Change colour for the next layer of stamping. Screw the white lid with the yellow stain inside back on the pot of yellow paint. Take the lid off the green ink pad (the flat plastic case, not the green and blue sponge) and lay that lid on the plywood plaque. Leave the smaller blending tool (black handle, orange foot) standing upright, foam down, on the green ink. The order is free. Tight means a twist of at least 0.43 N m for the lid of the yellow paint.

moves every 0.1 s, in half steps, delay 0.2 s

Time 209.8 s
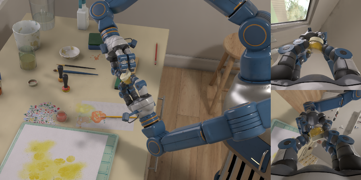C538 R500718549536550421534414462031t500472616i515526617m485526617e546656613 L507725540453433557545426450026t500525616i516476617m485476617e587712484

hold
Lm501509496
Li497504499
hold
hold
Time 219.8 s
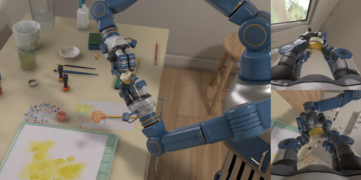C538 R500718549536550421534414462031t500472616i515526617m485526617e546656613 L507725540453433557545426450026t500525615i515476617m485477618e587712484

hold
Lt500496499
hold
hold
Lt500495499
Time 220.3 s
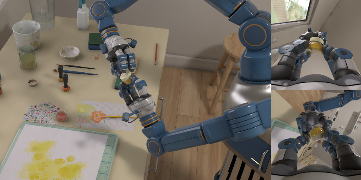C538 R500718549536550421534414462031t500472616i515526617m485526617e546656613 L507725540453433557545426450026t500525615i515476617m485476618e587712484

hold
hold
hold
hold
hold
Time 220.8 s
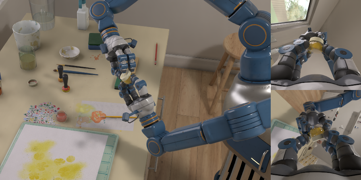C538 R500718549536550421534414462031t500472616i515526617m485526617e546656613 L507725540453433557545426450027t500525616i515477617m485477617e587712484

hold
hold
hold
Lt500494498
Lm502508495
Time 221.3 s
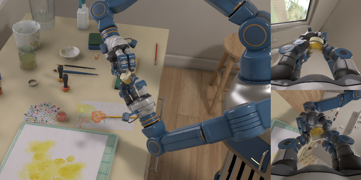C538 R500718549536550421534414462031t500472616i515526617m485526617e546656613 L507725540453433557545426450027t500525616i515477617m485477617e587712484

hold
hold
hold
Li498503500
Lm502509496
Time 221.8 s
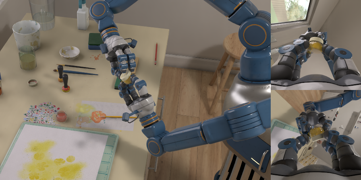C538 R500718549536550421534414462031t500472616i515526617m485526617e546656613 L507725540453433557545426450026t500525616i515477617m485476617e587712484

hold
Lt500495497m502510496
hold
hold
Lt500495498
